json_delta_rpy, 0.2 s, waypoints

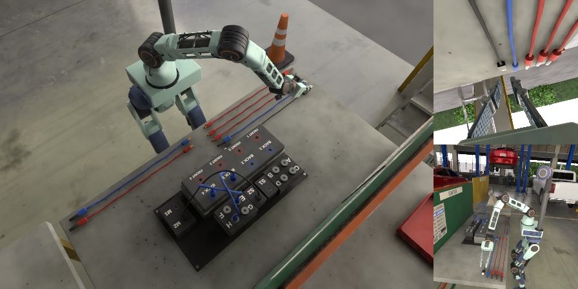R 410 568 68, -1 82 -58, -100 0 1, 27. Base. Camera 881 -370 1161, -39 31 -87, 63 78 -1

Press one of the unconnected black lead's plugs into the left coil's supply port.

{"arm": {"position": {"x": 0.0, "y": 0.0, "z": -3.0}, "rotation": {"roll": 0.2, "pitch": -0.5, "yaw": 0.0}}, "base": {"forward": -0.2, "left": 0.1, "turn_left": 0.0}}
